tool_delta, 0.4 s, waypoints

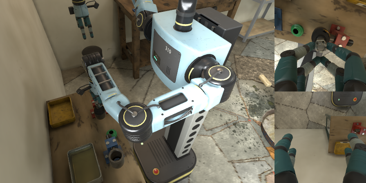R -271 444 866, 0 100 0, 41 0 -91, 112, tips 19 -66 131, 19 66 131, -19 66 131, -19 -66 131. L -166 624 534, 0 100 0, -61 0 79, 20, tips 18 19 130, 19 -17 131, -19 -5 131, -19 6 131. Base. Camera 778, 0 72 69, 100 0 0

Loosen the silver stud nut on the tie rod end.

R500500500500500500500 L501509500500500443485t500495499i500509497m500511495r500488495 B500500500
